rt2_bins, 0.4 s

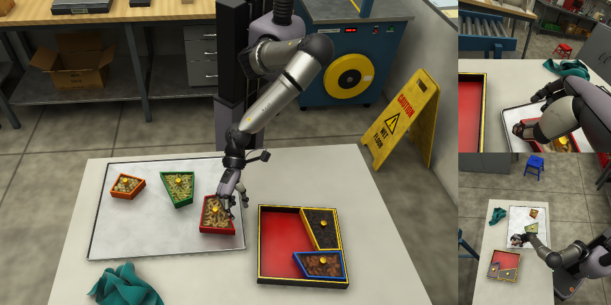R 324 -550 105, 49 -3 -87, -5 -100 1, 26, tips 13 13 105, 12 66 105, 6 37 62, -9 34 55. Base. Camera 660 -978 894, -45 52 -72, 76 65 0

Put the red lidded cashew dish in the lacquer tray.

0 82 119 115 128 129 164 175 128 128 128 128 128 128 128 128 128 128 128 128 128 128 128
